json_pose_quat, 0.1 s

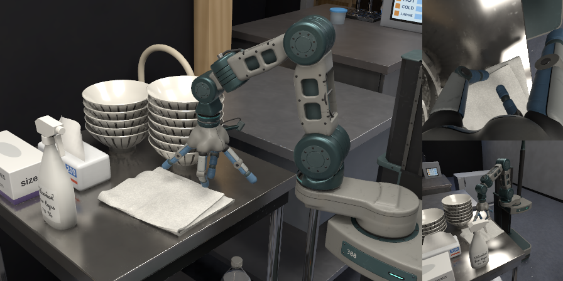R 215 -440 877, 0 0 -100, 90 44 0, 29, tips 0 -24 157, 124 0 138, 0 24 158, -124 0 138. Camera 1116 430 1583, -65 -62 -43, -69 72 1
{"arm": {"position": [0.215, -0.440, 0.877], "rotation": [0.001, -0.528, -0.849, 0.000], "gripper": 0.029, "thumb": [0.000, -0.024, 0.157], "index": [0.124, 0.000, 0.138], "middle": [0.000, 0.024, 0.158], "ring": [-0.124, 0.000, 0.138]}}

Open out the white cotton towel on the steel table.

{"arm": {"position": [0.224, -0.445, 0.876], "rotation": [0.001, -0.536, -0.844, 0.000], "gripper": 0.042, "thumb": [0.000, -0.035, 0.157], "middle": [0.000, 0.034, 0.158]}}
